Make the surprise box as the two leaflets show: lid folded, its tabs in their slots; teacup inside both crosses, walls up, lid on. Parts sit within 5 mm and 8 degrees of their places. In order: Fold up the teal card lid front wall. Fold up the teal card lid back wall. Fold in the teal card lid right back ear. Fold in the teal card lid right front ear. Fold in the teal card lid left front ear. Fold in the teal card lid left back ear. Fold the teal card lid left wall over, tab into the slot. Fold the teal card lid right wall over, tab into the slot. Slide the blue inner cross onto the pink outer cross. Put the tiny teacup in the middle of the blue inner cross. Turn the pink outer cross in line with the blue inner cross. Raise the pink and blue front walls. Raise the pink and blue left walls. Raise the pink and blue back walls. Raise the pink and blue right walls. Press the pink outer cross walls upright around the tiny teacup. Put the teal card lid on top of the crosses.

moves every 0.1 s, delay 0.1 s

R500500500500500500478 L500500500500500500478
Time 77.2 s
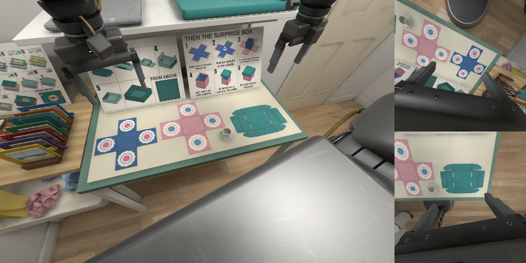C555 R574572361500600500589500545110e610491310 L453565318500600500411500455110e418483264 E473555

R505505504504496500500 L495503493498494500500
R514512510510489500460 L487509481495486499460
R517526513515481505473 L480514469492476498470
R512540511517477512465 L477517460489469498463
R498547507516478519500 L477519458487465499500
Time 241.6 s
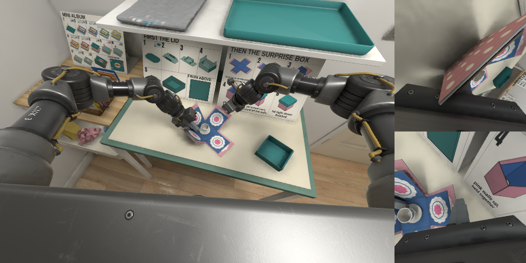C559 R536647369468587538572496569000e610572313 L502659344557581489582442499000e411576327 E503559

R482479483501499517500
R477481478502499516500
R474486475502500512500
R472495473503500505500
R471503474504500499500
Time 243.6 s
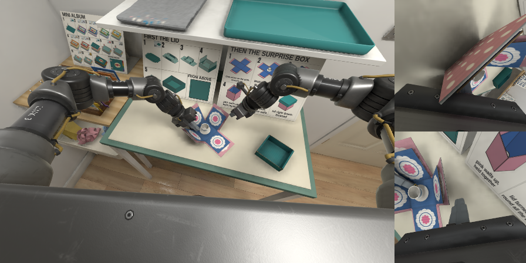C559 R546645352473592528571500570000e619568309 L502658345557581490582443499000e411575327 E503559

R508511447489500489500e493489507
R501513447489500489500e483493512
R495515447489500489500e473495517
R489518449489500490500e462494521
R484520453489500490500e454492524
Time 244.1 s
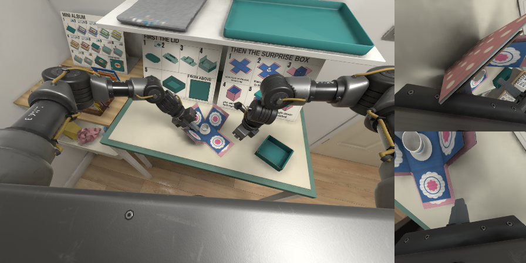C559 R546652325491599510571500570000e610564315 L502659345557581490582442499000e411576327 E503559

R484519465491500492500e456498519
R487517477493500494500e464503513
R492515490496500496500e479507507
R495512500e489508503
R496508505
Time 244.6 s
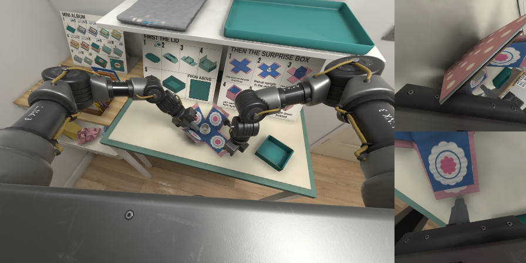C559 R541660314500600501572499570000e595566321 L502658345557581490582442499000e411576327 E503559

R495504506
R495503506
R496502506500500501500
R495498506503500504500
R495494506506500507500
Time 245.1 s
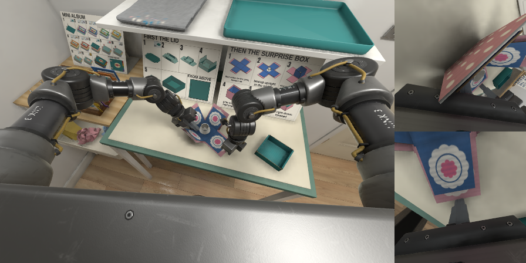C559 R540660315500600501571500570000e594566321 L502658345557581490582443499000e411576328 E503559

R494489507510500510500
R493486508512500512500
R491484509514500514500e534506486
R490483510515500515500e535512482
R488484512515500516500e534514479
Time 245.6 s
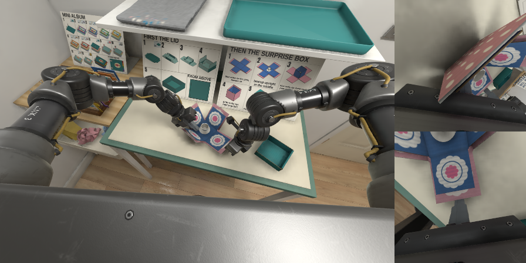C559 R538654317483597518571499570000e604566317 L502658345557582490582443499000e411576328 E503559

R487485514515500515500
R482482520514500515500
R479479525514500514500
R477482528513501512500
R476487527510501510500
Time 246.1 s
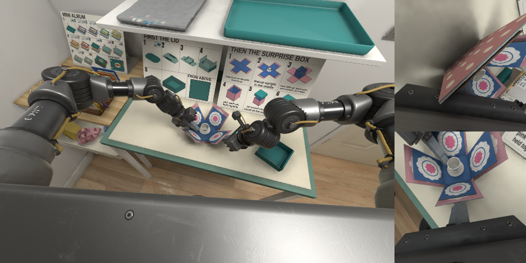C559 R529644326460581542571499570000e619575307 L502658345557581490582442499000e411576327 E503559

R475494527506500507500
R475498527
R475504527
R477509524
R485508515
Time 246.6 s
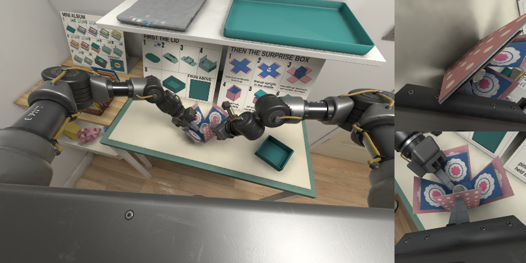C559 R517644339455576546571500570000e612580310 L502658345557581490582442499000e411576327 E503559

R496503505e494498503
R510495492
R521492480
R530497471
R531502471
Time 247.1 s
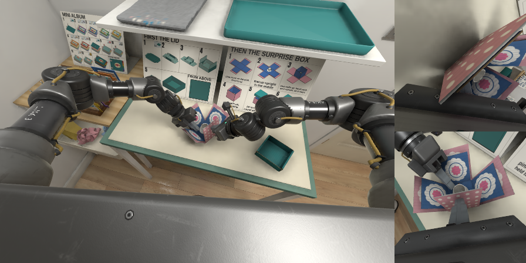C559 R522642333455576547572500570000e618578307 L502659345557581490582442499000e411576327 E503559

R521504481
R509502493
hold
hold
hold
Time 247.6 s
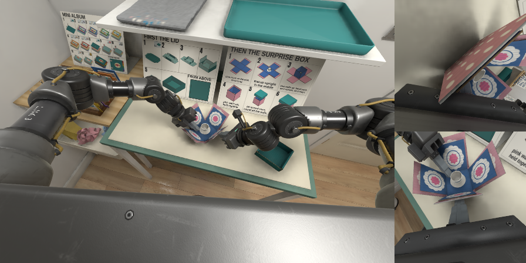C559 R528643328455576546572500570000e623580302 L502659345557581490582442499000e411576327 E503559

R514507488494500495500
R526511476489500490500
R523508481492500491500
R510504493
hold
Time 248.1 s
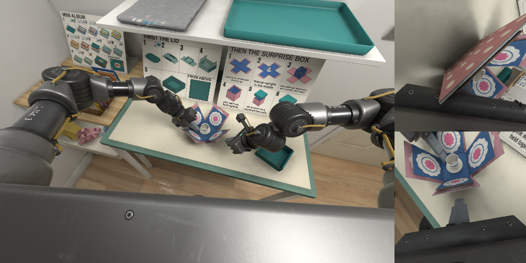C559 R535646321463584539571499570000e623574305 L502659345557581490582442499000e411576327 E503559

hold
R501501502499500500500
hold
hold
hold
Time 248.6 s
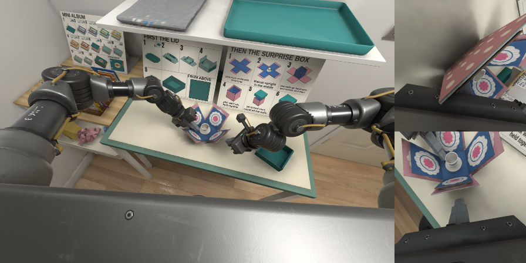C559 R535646321463585538571500570000e623574305 L502659345557581490582442499000e411576327 E503559

R512496500501491504524 L501505499499501501500
R525492500503482509540 L501498499499502501500
R533491508505478512540 L499486500
R530492517506476513540 L497473500500500501516
R519497527507475513540e521495473 L492467500503500500500
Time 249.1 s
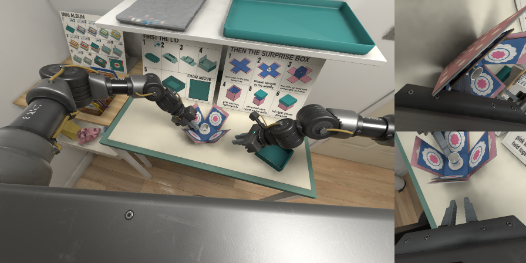C559 R545643323442576529549504587033e641575283 L501653344556582489582443498000e409572327 E503559

R510502533506475513540 L488471499507500498531
R503506535505476513540 L488475501516499495500
R500507534505477513533 L489476502524498493524
R499506528505481511500 L489476500530498492500
R498503520504486508500 L487476497532498491518
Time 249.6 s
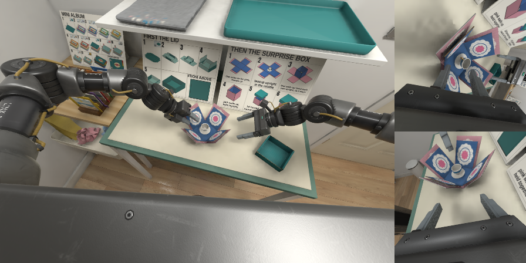C559 R548645340420559507509501600095e638576288 L496639344563576515577440481048e393568321 E503559

R498501510502493504500 L484478494531498490500e456520468
R498501503 L481480493531498490517
R499501500500500500500 L479485491532498490500
R500501500500500500500 L479490490532497490517
R500500500 L484501494532497491500
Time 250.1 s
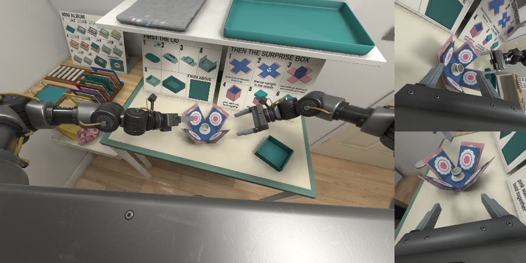C559 R547646343417556502503500600095e635577291 L488631341572550549570445454085e377580306 E503559

L491511500532497491518
L501518506533497490500e516560467
L507518510532496490500
L510515509523497493500
R498500500 L510512508513498496500
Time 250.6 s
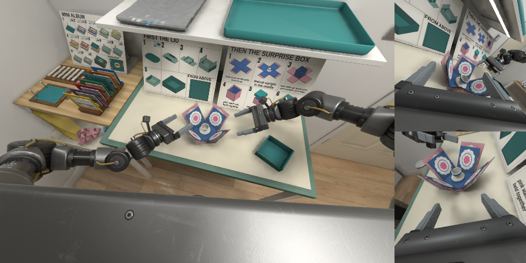C559 R547646343417556502503500600095e635577291 L487637343573504568565466432110e379611286 E503559

R486501501 L515507513
R474501501500500500494 L523504518
R474500501 L525502514
R483499501500500500485 L522501505
R489497501 L518498498
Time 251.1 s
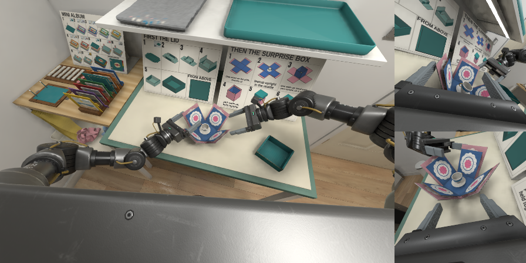C559 R538646343417556502503500600080e631579294 L497639348573500569565468431110e390616289 E503559

R492497501500500500492 L515496497
R493497502 L513495498
R493497502500500500491 L512496499
R493497502 L512495499
R493498501500500500490 L513494498
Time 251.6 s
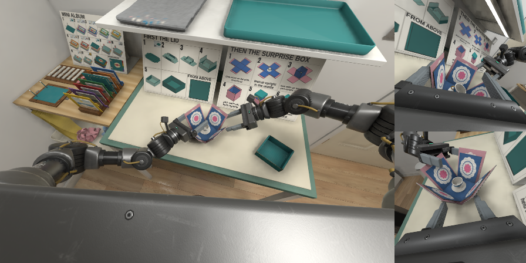C559 R535644344417556502503500600063e630580296 L504637348572500569565468431110e395619291 E503559

R493498501 L513494499
R494499501500500500490 L513495500e510501507
R494499501500500500490e497497504 L513497500e511501507
R493499501500500500490 L513498500
R493499501500500500490 L513499500501500501500
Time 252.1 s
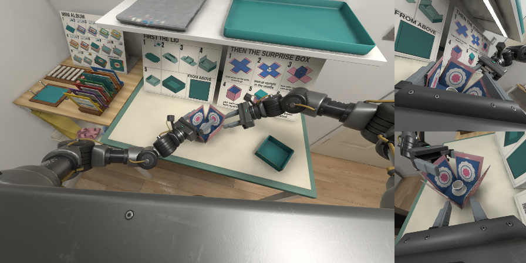C559 R531643344417556502503500600043e628579298 L511634347573500569565468431110e400620293 E503559

R493499501500500500485 L513499499
R494499501 L513500498502500501500
R494500502 L513502498503500502500
R498500502 L510506498507500506500
R503500502 L507510498510500511500
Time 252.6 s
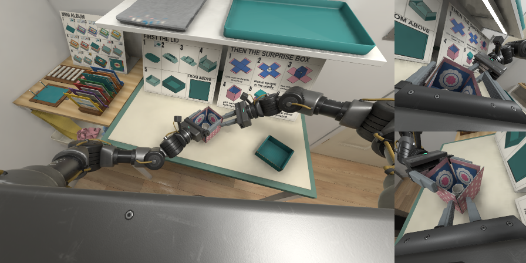C559 R529643345417556502503500600028e626580299 L517635347573500569567476430110e406622294 E503559

R505500502 L504515499512500514500
R505500501 L502519500511501516500
L502521502505501513500
L502522505498500510500
L503523505494500507500
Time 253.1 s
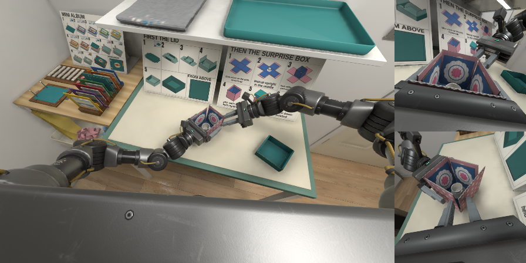C559 R531643346417556502503500600028e627579299 L518644348572508569569500427110e408622295 E503559

L503522506494500506500
L503516504495500504500
L502509502497500503488
hold
L501500500
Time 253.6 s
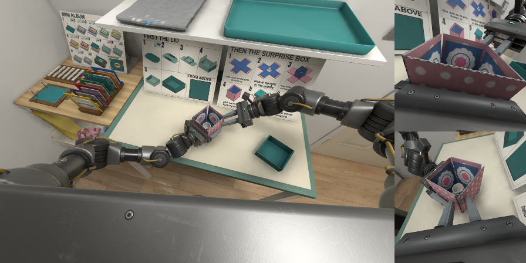C559 R531643346417556502503500600028e627579299 L519651349571517568569500428105e409622297 E503559

hold
hold
hold
L500500500499500500497
R500500499
R500499498 L500500500500500500500
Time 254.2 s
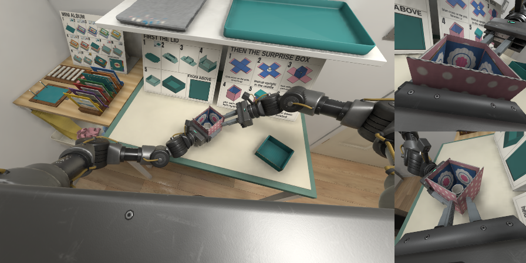C559 R530643346417556502503500600028e627579299 L519651349572518568569499427101e409621297 E503559

hold
R499499499
hold
hold
hold
R515499500
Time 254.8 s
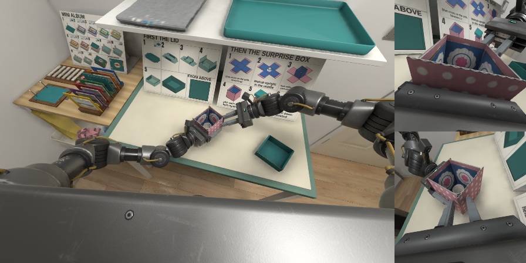C559 R530643345417556502503500600028e627579299 L519651349572517568569500427101e409622297 E503559

R530498500501499499500 L500499500
R539496498504493491500
R537494493507487483500
R535493489509484479500
R535495486509484477500
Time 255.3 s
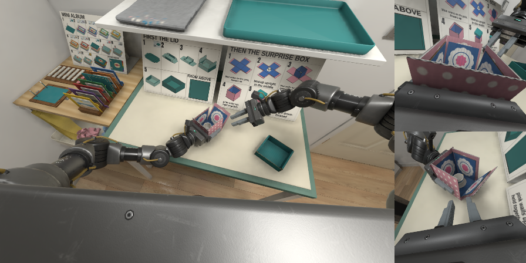C559 R545641344426568498491494599028e632568298 L519651349571517568569500427101e409621297 E503559

R536497483509483477500e501462505
R536498481509483477500
R535500479509483477500
R533501478509482476500
R531504477509483476500
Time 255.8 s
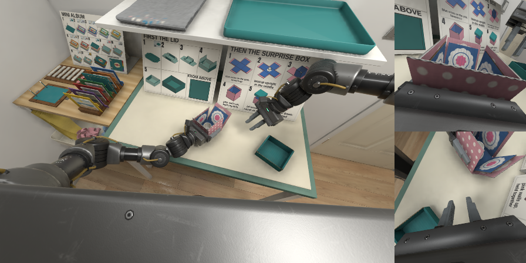C559 R563640335459591494459487591028e633552299 L519651349572517568569500427101e409621297 E503559

R530506477509483476500
R529509477509483477500
R526512478509483478500
R519514485508486481500
R510514492506490486500e481501516
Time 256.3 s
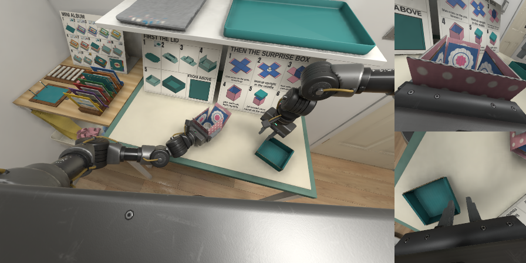C559 R578644324498600504432496573028e629548302 L519651349571517568569500427101e409621297 E503559

R504509497503495492500
R501503499501498497500
hold
hold
hold
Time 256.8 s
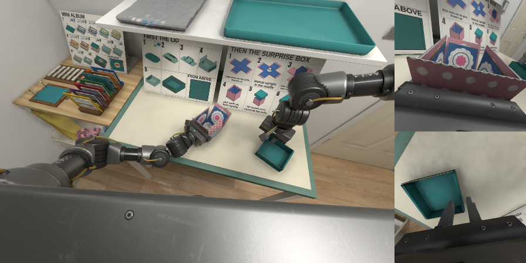C559 R579647322507599508427500568028e625548305 L519651349571517568569500427101e409621297 E503559

hold
L500498499
L500497498
hold
hold
